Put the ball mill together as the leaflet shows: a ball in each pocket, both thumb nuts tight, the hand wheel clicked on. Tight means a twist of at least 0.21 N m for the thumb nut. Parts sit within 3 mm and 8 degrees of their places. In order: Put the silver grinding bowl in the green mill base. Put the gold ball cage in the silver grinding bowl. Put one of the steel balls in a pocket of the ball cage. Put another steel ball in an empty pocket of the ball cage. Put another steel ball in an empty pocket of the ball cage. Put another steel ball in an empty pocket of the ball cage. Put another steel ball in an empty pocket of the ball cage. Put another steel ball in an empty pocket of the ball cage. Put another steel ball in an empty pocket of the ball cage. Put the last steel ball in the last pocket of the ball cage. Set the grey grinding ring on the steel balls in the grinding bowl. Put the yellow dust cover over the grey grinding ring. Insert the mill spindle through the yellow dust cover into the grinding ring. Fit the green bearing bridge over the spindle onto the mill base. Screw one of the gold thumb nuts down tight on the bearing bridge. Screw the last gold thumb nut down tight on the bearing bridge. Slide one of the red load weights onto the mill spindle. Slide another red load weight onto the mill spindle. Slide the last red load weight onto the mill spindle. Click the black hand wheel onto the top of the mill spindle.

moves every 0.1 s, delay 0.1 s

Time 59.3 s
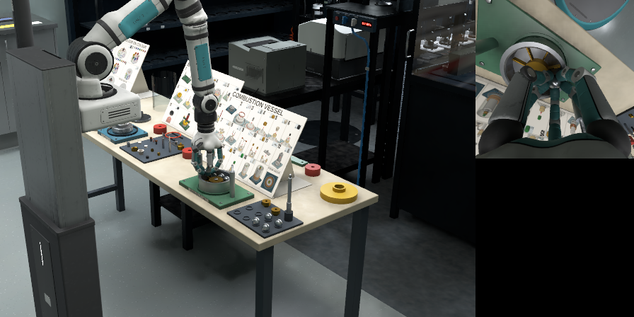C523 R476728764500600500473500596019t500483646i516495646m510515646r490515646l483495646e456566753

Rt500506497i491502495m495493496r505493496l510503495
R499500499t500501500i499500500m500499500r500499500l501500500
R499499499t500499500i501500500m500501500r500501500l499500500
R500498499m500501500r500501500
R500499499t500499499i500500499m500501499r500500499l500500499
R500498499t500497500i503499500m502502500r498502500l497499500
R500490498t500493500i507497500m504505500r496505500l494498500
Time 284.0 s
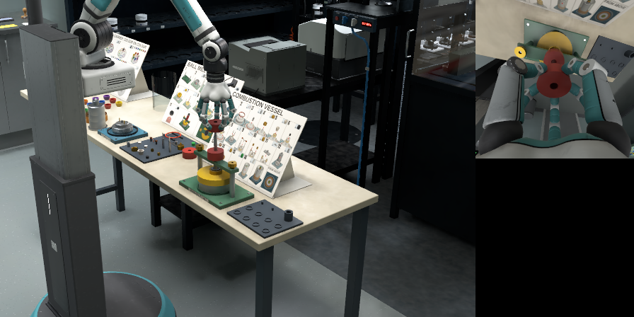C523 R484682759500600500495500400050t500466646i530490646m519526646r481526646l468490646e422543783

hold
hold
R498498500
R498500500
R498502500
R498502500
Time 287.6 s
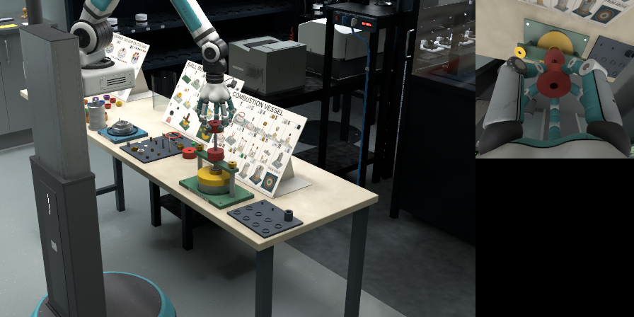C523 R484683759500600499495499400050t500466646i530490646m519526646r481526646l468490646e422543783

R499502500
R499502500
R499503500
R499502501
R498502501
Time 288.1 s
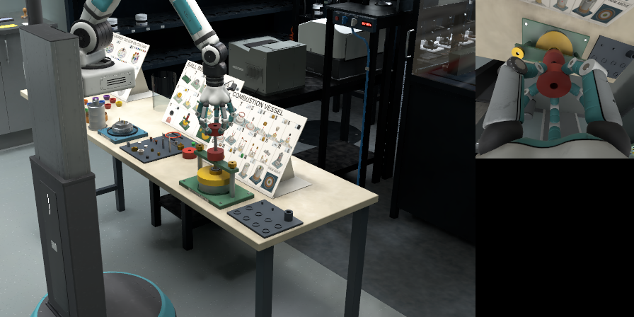C523 R484686759501600499495499400050t500466646i530490646m519526646r481526646l468490646e424545783

R498502500
R499502500
R499501500
hold
hold
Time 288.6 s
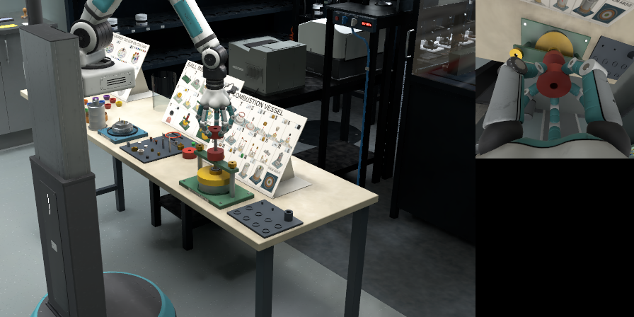C523 R484689759501600499495499400050t500466646i530490646m519526646r481526646l468490646e425546782

hold
R499507501
R499516501
R499521500
R499521500
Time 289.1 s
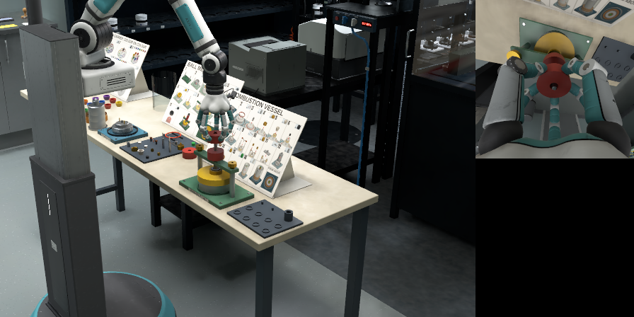C523 R484694759501600499495499400049t500466646i530490646m519526646r481526646l468490646e428548781

R498517500
R498510500
Rt499531483i460510473m475469476l542508473
hold
hold
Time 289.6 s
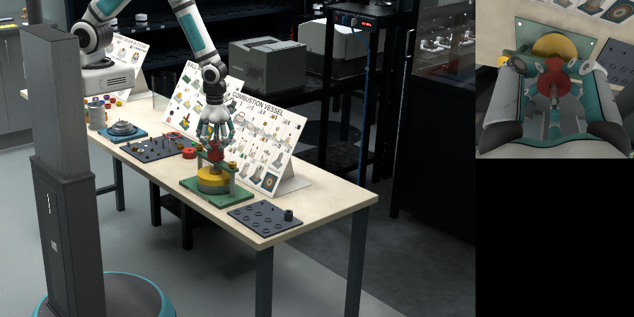C523 R484701759501600499495499400049t500466646i530490646m519526646r481526646l468490646e433553779

R499498501
R499500501t499524489i468508482m480476484r521473481l533508482
Rt500508497i488503496m493491496r508490496l513502496
Rt500499500i500500501m500500501r500500501l500500501
Ri501500500m500501500r500501500l500499500
R499498501r500500499l500500499
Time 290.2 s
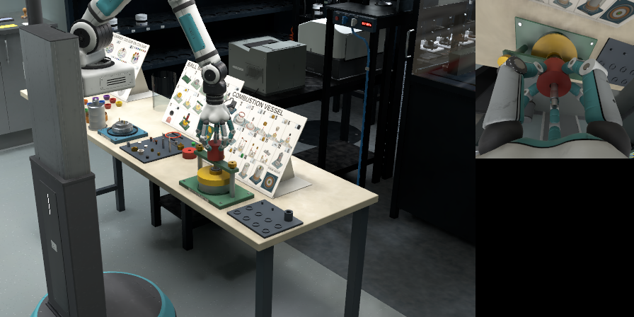C523 R484701759501600499495499400052t500465646i532489647m520527647r480527647l467490647e433553779

R499489501t500500499i500500499m500500499r500500499l500500499
R499477500t500498499i502499499m501501499r499501499l498499499
R498464500t500493499i508497499m504506499r495506499l494498499
R497458503t500490501i511497500m506509500r494509500l491497500
R494465513
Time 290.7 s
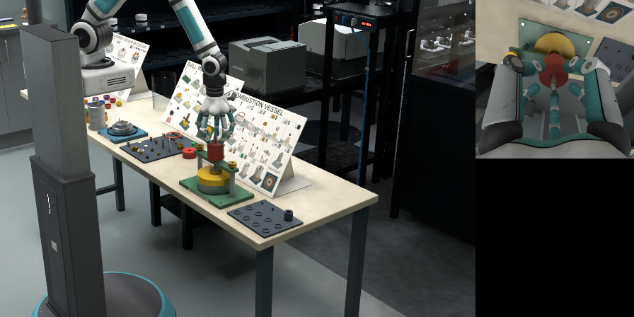C523 R484692759501600499495499400058t500461646i535488646m521529646r478529646l464489646e427547781

R489477526t500497501
R485490539500501501500
R482500547501502501500
R480506550501502500500
R480509550501502500500
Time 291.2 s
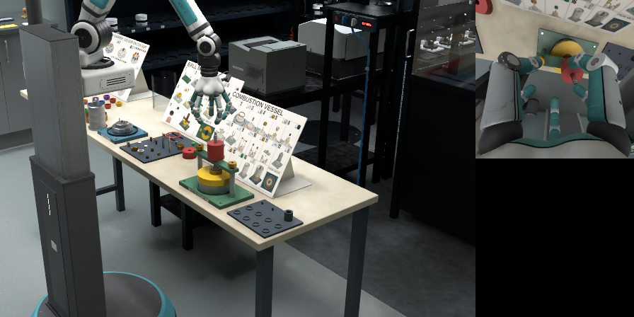C523 R478682775500600499494499400075t500454647i544486646m526537646r473537647l457486646e417539791

R480511550501502500500
R481513549501502500500
R481514549501502500500
R481516548501502500500
R481519547501502500500
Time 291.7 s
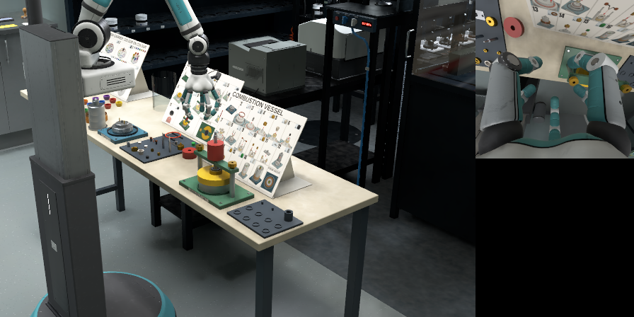C523 R468689803501600499490499401075t500454647i544486646m526537646r473537647l457486646e416538802

R482523545501502500500
R484529542501502500500
R485534538501502501500
R487540533501502500500
R490545527501502500500
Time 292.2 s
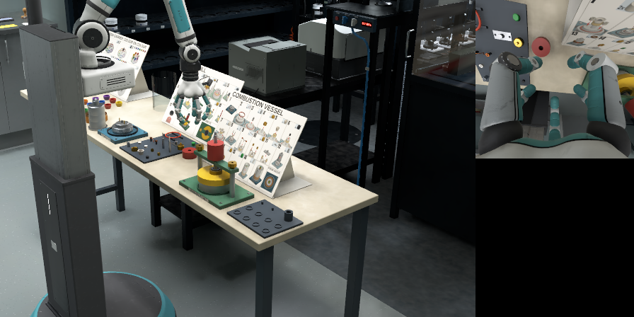C523 R458703828500600499486499401075t500454647i544486646m526537646r473537647l457486646e425545817

R493549518
R495548510501501500500
R497539504
R499527501
R500513499
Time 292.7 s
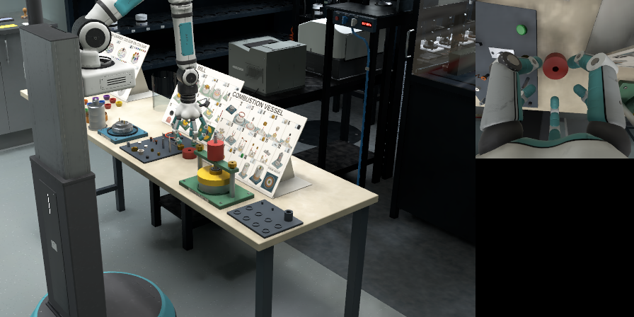C523 R455728837499600500484499401075t500454647i544486646m526537646r473537647l456486646e441565831

R500503499
hold
hold
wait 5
R500500498
hold
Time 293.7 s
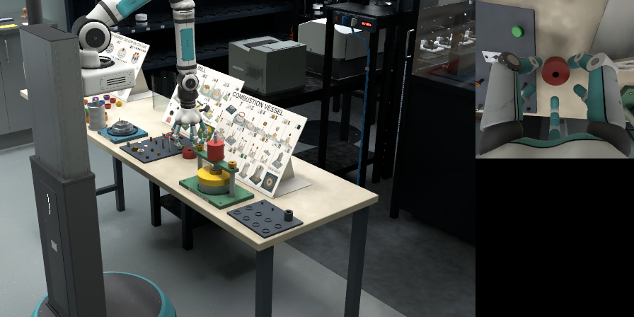C523 R455732837500600500484500401075t500454647i544486646m526537646r473537647l456486646e443568832

hold
hold
R500509499t500504500i497501500m499498500r502497500l503501500
R500519498500501499500t500507500i493502500m497495500r504494500l506502500
R500521498t500510500i491503500m495492500r506492500l509503500
